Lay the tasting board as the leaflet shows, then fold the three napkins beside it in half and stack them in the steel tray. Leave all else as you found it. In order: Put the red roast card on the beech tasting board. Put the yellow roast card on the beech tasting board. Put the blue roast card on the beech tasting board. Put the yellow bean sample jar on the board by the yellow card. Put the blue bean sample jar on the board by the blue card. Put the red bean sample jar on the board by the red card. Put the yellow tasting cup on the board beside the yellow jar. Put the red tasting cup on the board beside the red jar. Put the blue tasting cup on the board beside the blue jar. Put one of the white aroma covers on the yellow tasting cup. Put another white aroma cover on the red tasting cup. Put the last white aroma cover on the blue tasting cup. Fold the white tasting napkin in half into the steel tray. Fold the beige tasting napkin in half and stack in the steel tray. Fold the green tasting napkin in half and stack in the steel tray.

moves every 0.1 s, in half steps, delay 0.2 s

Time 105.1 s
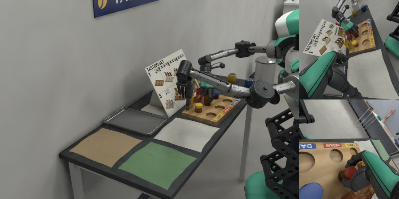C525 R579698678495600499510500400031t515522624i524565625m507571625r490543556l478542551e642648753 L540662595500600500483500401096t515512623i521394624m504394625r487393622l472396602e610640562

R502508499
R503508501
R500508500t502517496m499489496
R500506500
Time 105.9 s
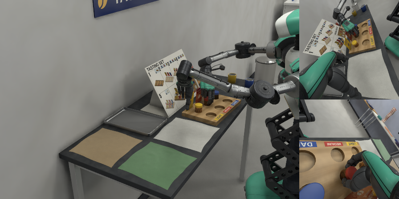C525 R579700678495600499510500400031t516522624i523565625m506570625r490543556l478542551e642650752 L540662595500600500483500401096t515512623i521394624m504394625r487393622l472396602e610640562

R500500500
hold
R500500500t500516496
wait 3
Rt500509498i500498499m500494498
Rt500501500i500499500m500499500
Rt500499500i500501500m500501500
Rt500499500i500502500m500502500
Rt500498500i500503500m500502500
Rt500498500i500503500m500503500
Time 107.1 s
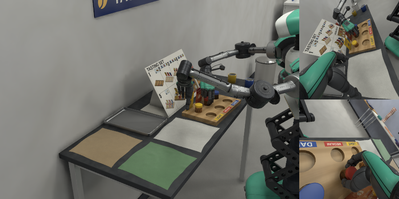C525 R579701678495600499510500400035t516520624i524567625m506572625r490543556l478542551e642650752 L540662595500600500483500401096t515512623i521394624m504394625r487393622l472396602e610640562

Rt500492500i500511501m500508500r500498502l500499501
Rt500490500i500515501m500511500r500498506l500498505
Rm501509500r500500505l500498504
Ri500507500r500499503l500500505
Rr500500502l501499504
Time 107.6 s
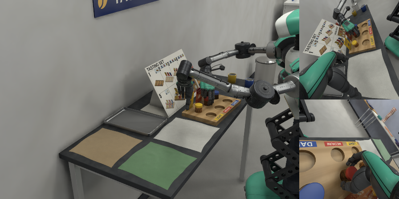C525 R579701678495600499510500400054t516512624i524580626m506582625r490541560l478540553e642650752 L540662595500600500483500401096t515512623i521394624m504394625r487393622l472396602e610640562

Rr500500502l501499504
Rr500500502
Rr500500502
Rr500500502l500500501
Rr500500502
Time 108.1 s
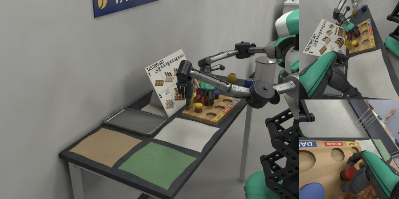C525 R579701678495600499510500400060t516509624i524584626m506584625r490541564l479539559e642650752 L540662595500600500483500401096t515512623i521394624m504394625r487393622l472396602e610640562

hold
R500496500t499495500i500505500m500505501r500499501
R500490500t499491500i500509500m500509501
R500482500m500508500
R502472499t500495500
R502462499
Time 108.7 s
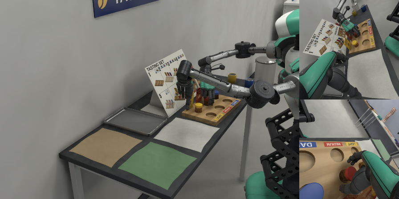C525 R579699678495600499510500400072t515503624i524590626m507591626r490540566l479539560e642649752 L540662595500600500483500401096t515512623i521394624m504394625r487393622l472396602e610640562

R503452501
R514452504502502499500
R535462511501508497500
R560474518500514496500
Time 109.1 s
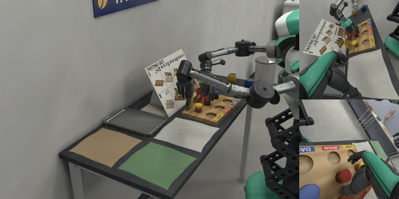C525 R579691678494600499509500400078t515500624i524593626m507593625r490540566l479539560e642647753 L540662595500600500483500401096t515512623i521394624m504394625r487393622l472396602e610640562

R576482527499518494500e564484556
R582486535499518494500
R577488542500516496500
R565490554500512496500
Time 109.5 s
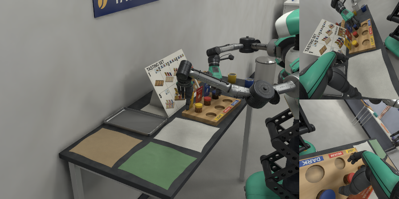C525 R592686682497600500499500400078t515500624i524593626m507593625r490540566l479539560e650644761 L540662595500600500483500401096t515512623i521394624m504394625r487393622l472396602e610640563

R551494566
R545498576
R541502580
R540502583
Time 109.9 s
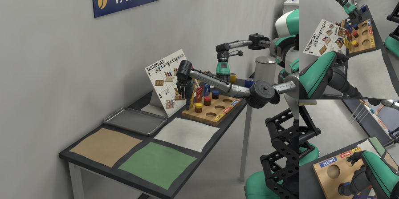C525 R605684694499600500492500400078t515500624i524593626m507593625r490540566l479539560e667642771 L540662595500600500483500401096t515512623i521394624m504394625r487393622l472396602e610640563

R537500587
R537500587
R540502587
R540504587
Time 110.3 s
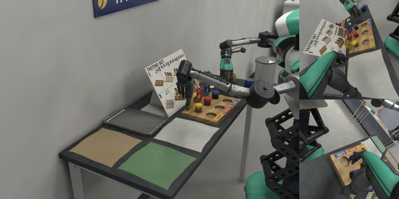C525 R613684711499600500492500400078t515500624i524593626m507593625r490540566l479539560e684640775 L540662595500600500483500401096t515512623i521394624m504394625r487393622l472396602e610640563

R536500588
R533500587
R532502585
R532504585502506499500
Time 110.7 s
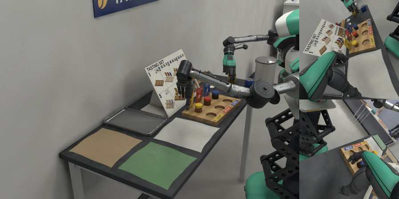C525 R621685730499600500492500400078t515500624i524593626m507593625r490540566l479539560e699637776 L540662595500600500483500401096t515512623i521394624m504394625r487393622l472396602e610640562

R530504586502518499500e554490491
R529506587502528499500e551494489
R521508586500534500500
R519510585500534500500
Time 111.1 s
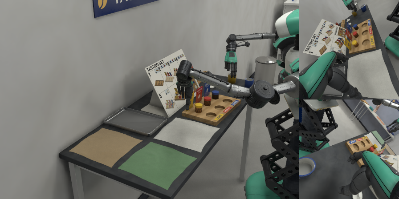C525 R628686748499600500484500401078t515500624i524593626m507593625r490540566l479539560e710634775 L540662595500600500483500401096t515512623i521394624m504394625r487393622l472396602e610640562

R519512585502532499500
R520514580502530499500
R519520565500526500500
R513530545500518500500
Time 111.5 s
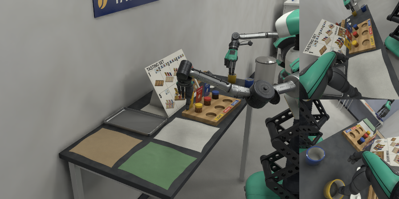C525 R632688766499600500461500408078t515500624i524593626m507593625r490540566l479539560e718632772 L540662595500600500483500401096t515512623i521394624m504394625r487393622l472396602e610640562

R505542522
R501548506
R501544502
R501532502
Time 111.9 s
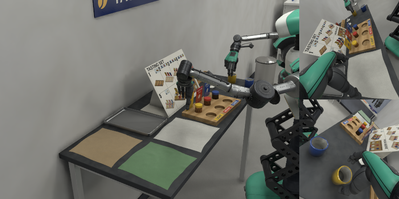C525 R634695774500600500451500413078t515500624i524593626m507593625r490540566l479539560e720631771 L540662595500600500483500401096t515512623i521394624m504394625r487393622l472396602e610640562

R500522500500502500500
R500514500
hold
hold
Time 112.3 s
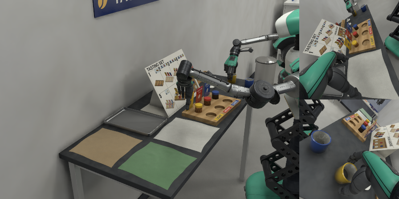C525 R634702774500600500451500413078t515500624i524593626m507593625r490540566l479539560e719632772 L540662595500600500483500401096t515512623i521394624m504394625r487393622l472396602e610640562

R499498498
hold
Rt500505500i500496500m500495500
hold
Rt500505500i500496500m500495500
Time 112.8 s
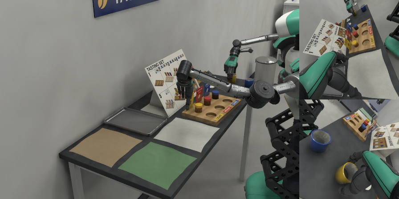C525 R634702774500600500451500413078t515500624i524593626m507593625r490540566l479539560e719632772 L540662595500600500483500401096t515512623i521394624m504394625r487393622l472396602e610640562

Rt500505500i500496500m500495500
Rt500505500i500496500m500495500
Rt500505500i500496500m500495500
Rt500505500i500496500m500495500
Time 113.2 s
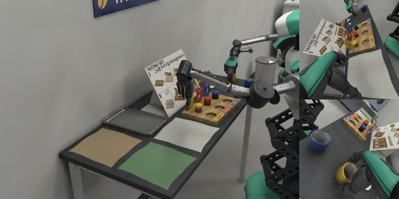C525 R634702774500600500451500413067t515506624i524588626m506587625r490540566l479539560e719632772 L540662595500600500483500401096t515512623i521394624m504394625r487393622l472396602e610640562

Rt500505500i500495500m500495500
Rt500504500m500495500
Rt500504500i500495500m500495500
Rt500499500i500495500m499500500
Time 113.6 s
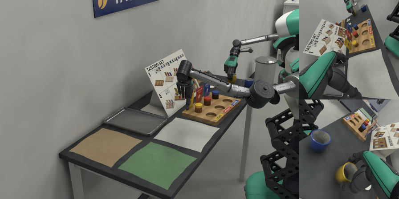C525 R634702774500600500451500413055t515512624i524583626m506581625r490540566l479539560e719632772 L540662595500600500483500401096t515512623i521394624m504394625r487393622l472396602e610640562

Ri500495500
Rt500503500i500499500m500498500
Rt501512499i499496499m500494499r500501498l500501498
Rt501520497i499493499m500491498r500500497l501500497
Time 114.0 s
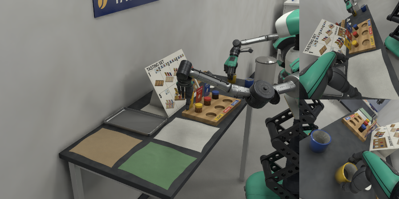C525 R634702774500600500451500413053t515511624i524578626m506579625r490540566l479539560e719632772 L540662595500600500483500401096t515512623i521394624m504394625r487393622l472396602e610640562

Rt501522497i499491499m500490498l501501497
Rt501522496i499489498m500489497r500500497l501501497
Rr500500497
Rl500500498
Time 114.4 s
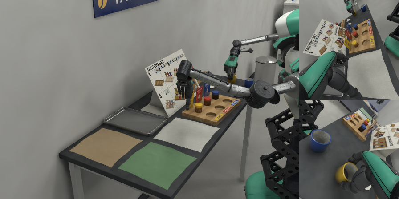C525 R634702774500600500451500413049t515514624i524578625m506578625r490540563l479540557e719632772 L540662595500600500483500401096t515512623i521394624m504394625r487393622l472396602e610640562

R500496500r500500497l500500498
R500492500
R500484500i499490499r500501497l500501498
R501474497
R501464497
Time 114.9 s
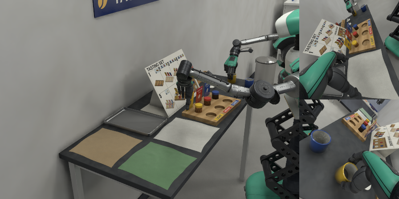C525 R634701774500600500451500413049t515514624i524577625m506578625r491540559l479540554e719632772 L540662595500600500483500401096t515512623i521394624m504394625r487393622l472396602e610640562

R500456500r499501499l500501498
R498456492
R494466476500498500500
R491478453500496500500r500501499
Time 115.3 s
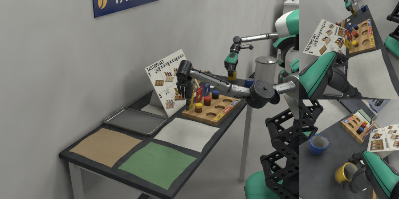C525 R634695774500600500451500413049t515514624i524577625m506578625r490541557l479541552e720631771 L540662595500600500483500401096t515512623i521394624m504394625r487393622l472396602e610640562

R487490430500494500500e500504500
R485496413500494500500e498504501
R484498407500494500500e495506503
R480498408500494500500
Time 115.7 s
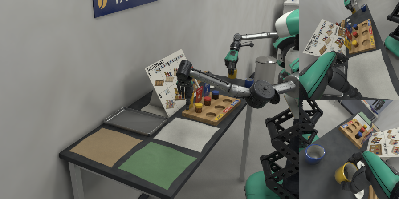C525 R632690765500600500453500412049t515514624i524577625m506578625r490542556l478542551e721631771 L540662595500600500483500401096t515512623i521394624m504394625r487393622l472396602e610640562

R477496410498494501500
R477496410498494501500
R479498409500494500500
R482500407500492500500
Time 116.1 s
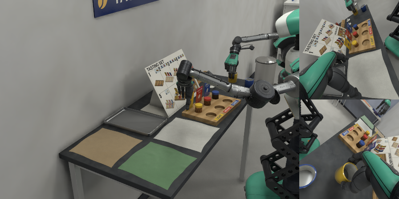C525 R628690746500600501457501410049t515514624i524577625m506578625r490542556l478542551e718632772 L540662595500600500483500401096t515512623i521394624m504394625r487393622l472396602e610640562

R482500407498492501500
R480498408498494501500
R480498408498494501500
R479496409499494503500
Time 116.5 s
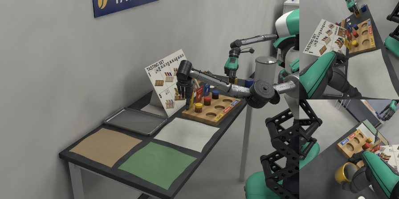C525 R624690727500600501462501408049t515514624i524577625m506578625r490542556l478542551e709634775 L540662595500600500483500401096t515512623i521394624m504394625r487393622l472396602e610640562

R475496411499494503500
R471498413500496500500
R468500415500498500500
R463500415e409518487
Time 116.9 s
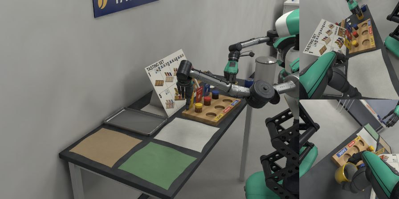C525 R619689708499600500466500406049t515514624i524577625m506578625r490542556l478542551e695638776 L540662595500600500483500401096t515512623i521394624m504394625r487393622l472396602e610640562

R459498415
R454496418
R451498422
R448500424
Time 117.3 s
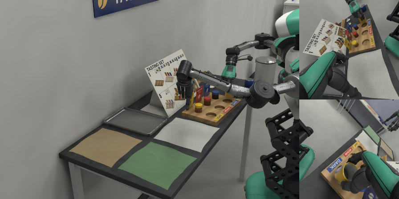C525 R611690690500600501467501406048t515514624i524577625m506578625r490542556l478542551e675643773 L540662595500600500483500401096t515512623i521394624m504394625r487393622l472396602e610640562

R450500425e416508454
R454500423e423506450
R456500422e427504444
R454498423e432502441
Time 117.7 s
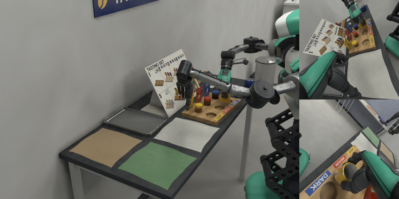C525 R601690673500600501467501406048t515514624i524577625m506578625r490542556l478542551e656646765 L540662595500600500483500401096t515512623i521394624m504394625r487393622l472396602e610640562

R450498429e437502438
R445500436e445502439
R446500445e454500443
R450500454
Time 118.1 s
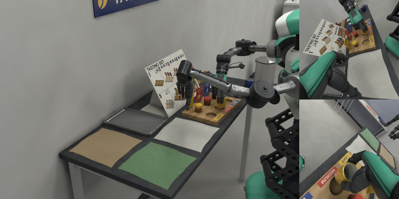C525 R591690657500600501467501406048t515514624i524577625m506578625r490542556l478542551e641646752 L540662595500600500483500401096t515512623i521394624m504394625r487393622l472396602e610640563

R456500465
R466506475
R481516485
R493522495
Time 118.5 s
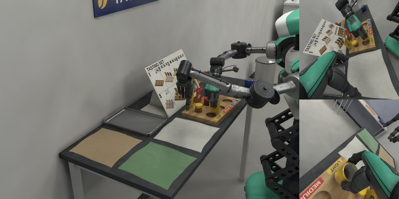C525 R581690647500600501467501406048t515514624i524577625m506578625r490542556l478542551e633647741 L540662595500600500483500401096t515512623i521394624m504394625r487393622l472396602e610640562

R497520499
R500512500
hold
hold
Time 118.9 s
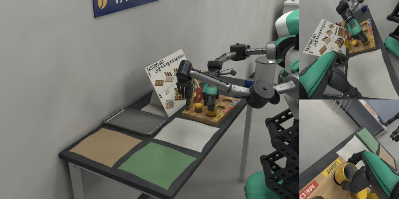C525 R578694645500600501466500406048t515514624i524577625m506578625r490542556l478542551e631649738 L540662595500600500483500401096t515512623i521394624m504394625r487393622l472396602e610640562

hold
R499500503
R499502503
R497502504499500498500
R497502504
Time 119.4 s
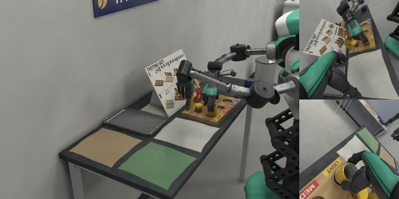C525 R578695645499600501466500406048t515514624i524577625m506578625r490542556l478542551e631649738 L540662595500600500483500401096t515512623i521394624m504394625r487393622l472396602e610640562

R497502504
hold
R500502500
R500504500
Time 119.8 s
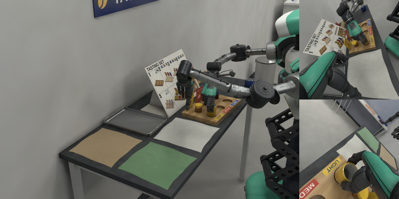C525 R577696645500600500466500406048t515514624i524577625m506578625r490542556l478542551e632650738 L540662595500600500483500401096t515512623i521394624m504394625r487393622l472396602e610640562

R500506500
R500506500
R502506499
R500506500
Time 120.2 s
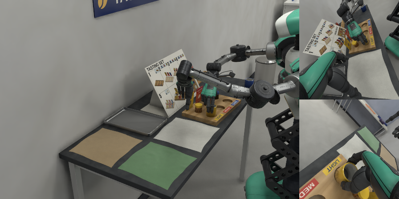C525 R577697646500600500466500406048t515514624i524577625m506578625r490542556l478542551e632650738 L540662595500600500483500401096t515512623i521394624m504394625r487393622l472396602e610640562

R500506500
R500506500
R502508499
R501510502
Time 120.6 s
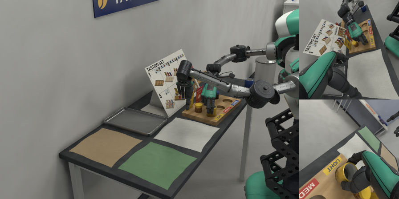C525 R577698645500600500467500406048t515514624i524577625m506578625r490542556l478542551e632651738 L540662595500600500483500401096t515512623i521394624m504394625r487393622l472396602e610640562

R501508502
R500506500
R500506500
R500506500
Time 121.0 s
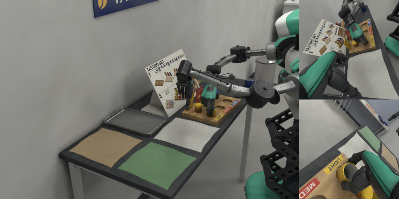C525 R577700645500600500466500406048t515514624i524577625m506578625r490542556l478542551e632652738 L540662595500600500483500401096t515512623i521394624m504394625r487393622l472396602e610640562

R500498500
hold
hold
hold
hold
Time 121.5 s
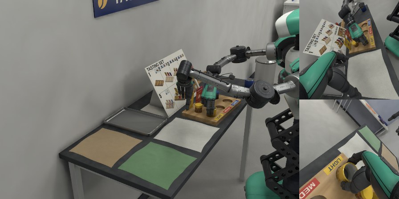C525 R577700645500600500466500406048t515514624i524577625m506578625r490542556l478542551e632652738 L540662595500600500483500401096t515512623i521394624m504394625r487393622l472396602e610640562

R500500500
Rt500512499i500494499m500494499
Rt500501500i500499500m500499500
Rt500499500i500501500m500501500
Rt500499500i500502500m500502500
Rt500499500i500502500m500502500
Rt500498500i500503500m500503500
Rt500493500i500508500m500507500r500498502l500499501
Rt500490500i500512500m500511500r500498506l501498505
Rt500492500l500498504
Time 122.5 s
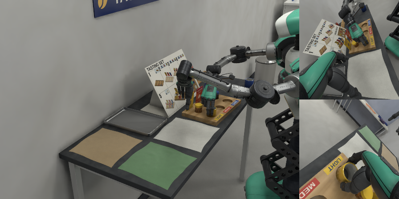C525 R577700645500600500466500406055t515511624i524581626m506581625r490542556l478542551e632652738 L540662595500600500483500401096t515512623i521394624m504394625r487393622l472396602e610640562

Rt500496500l501498504
Ri499501500r500500502l500499504
Rr500500502
Rr500500502
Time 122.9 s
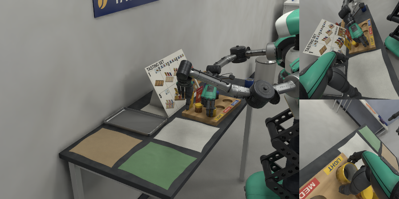C525 R577700645500600500466500406075t515502624i524592626m506591625r490540562l479539556e632652738 L540662595500600500483500401096t515512623i521394624m504394625r487393622l472396602e610640562

Rr500500502l500500502
Rr500500502
Rr500500502
hold
R500498500
R502492499
R502482499
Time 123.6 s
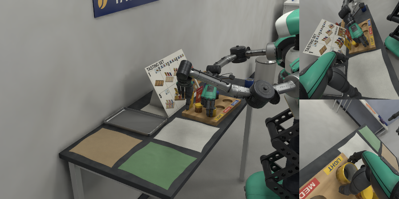C525 R577700645500600500466500406075t515502624i523591626m506591625r490540566l478539560e632652738 L540662595500600500483500401096t515512623i521394624m504394625r487393622l472396602e610640562

R502472499
R502464499
R503454501
R509454513500502500500
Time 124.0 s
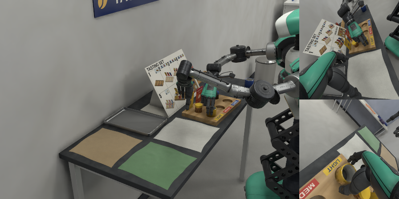C525 R577697645500600500466500406075t515502624i523591626m506591625r490540566l478539560e632651738 L540662595500600500483500401096t515512623i521394624m504394625r487393622l472396602e610640562

R525466534500506500500
R538482554500510500500
R547488566500514500500e549488569
R551494570500516500500e556488570
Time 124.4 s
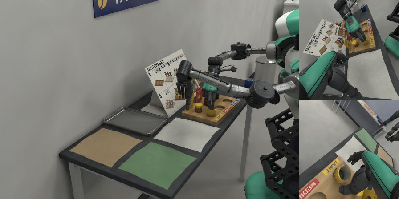C525 R580689648500600500465500406075t515502624i523591626m506591625r490540566l478539560e633647742 L540662594500600500483500401096t515512623i521394624m504394625r487393622l472396602e610640562

R552496572500516500500e564490568
R552498572501516497500
R553494574501516497500
R554494575502516499500
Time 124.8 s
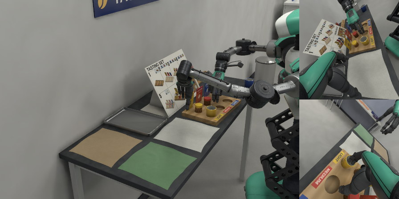C525 R590687663499600500455499411075t515502624i523591626m506591625r490540566l478539560e645645756 L540662595500600500483500401096t515512623i521394624m504394625r487393622l472396602e610640563

R552492576500516500500
R551494577502516499500
R546496582501516497500
R538496584501516497500
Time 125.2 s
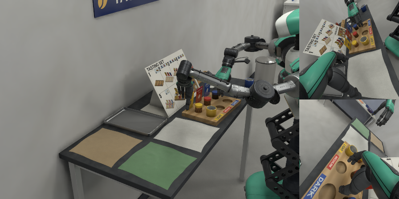C525 R601686678499600500445499417075t515502624i523591626m506591625r490540566l478539560e662644768 L540662595500600500483500401096t515512623i521394624m504394625r487393622l472396602e610640563

R532496585500520500500
R525494584500524500500
R520494587501526497500
R514494590501526497500
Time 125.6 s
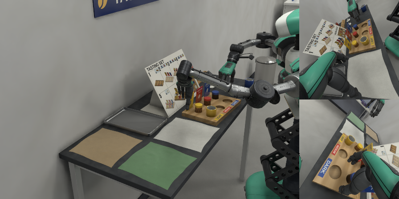C525 R609685695499600500434499425075t515502624i523591626m506591625r490540566l478539560e683640775 L540662595500600500483500401096t515512623i521394624m504394625r487393622l472396602e610640563

R511500592502526499500
R510504590500526500500
R507506589500526500500
R508504591502528499500e560490488
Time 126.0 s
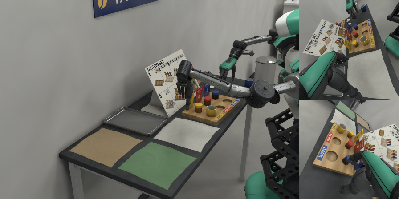C525 R612684714500600500421500438075t515502624i523591626m506591625r490540566l478539560e702635776 L540662595500600500483500401096t515512623i521394624m504394625r487393622l472396602e610640563

R509502593502528499500e554496487
R509500593500528500500
R508498591500526500500
R505500590502526499500
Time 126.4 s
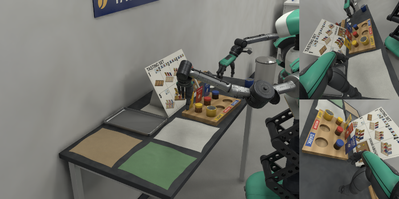C525 R614685733500600501411500455075t515502624i523591626m506591625r490540566l478539560e715633773 L540662595500600500483500401096t515512623i521394624m504394625r487393622l472396602e610640563

R495498589502526499500
R486500587500528500500
R479500584500530500500
R473500580500530500500
